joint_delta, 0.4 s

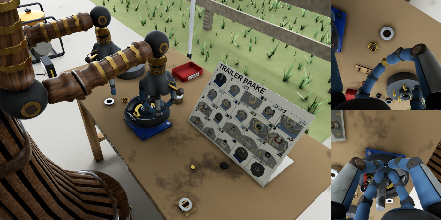R joints 23 -13 -26 110 -6 -98 -143, 442 -181 143, 0 0 -100, -82 57 0, 23, tips 0 -19 178, 22 0 178, 0 23 180, -19 0 178. L joints -3 -17 -11 113 -3 -97 -7, 395 139 140, 0 0 -100, -94 35 0, 12, tips 0 16 163, 130 0 169, 0 -16 163, -133 0 168. Torso joints 674. Base. Camera 22 -794 797, 45 60 -66, 81 -59 0

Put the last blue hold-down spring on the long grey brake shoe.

R536498519515507485606502t500501500i499500500m500501500r500500500 L493514480490498495527488t500498499i499500500m500503498r496500497 B500500500
